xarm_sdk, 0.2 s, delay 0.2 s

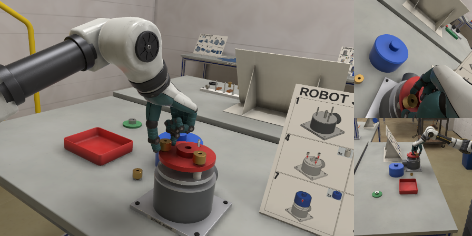R 494 -584 150, 0 0 -100, 100 -8 0, 18, tips 16 24 124, 15 70 126, 7 44 74, -10 40 66, -21 39 59. Base. Camera 79 -900 387, 77 54 -33, 60 -80 8
arm.set_servo_cartesian([494.3, -583.9, 150.0, -179.9, 0.2, 85.2])
arm.set_gripper_position(159)
arm.move_thumb(15.5, 23.9, 124.3)
arm.move_index(15.2, 69.7, 125.5)
arm.move_middle(6.6, 43.9, 74.0)
arm.move_ring(-10.0, 40.0, 65.8)
arm.move_little(-21.4, 39.0, 59.2)
base.move(0.0, 0.0, 0.0)

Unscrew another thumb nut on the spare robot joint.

arm.set_servo_cartesian([495.3, -582.8, 149.9, -180.3, -0.2, 75.7])
arm.set_gripper_position(158)
arm.move_thumb(15.3, 23.8, 124.3)
arm.move_middle(6.6, 44.0, 74.2)
arm.move_ring(-10.0, 40.0, 65.0)
arm.move_little(-21.3, 39.0, 59.3)
base.move(-0.1, 0.1, 0.0)
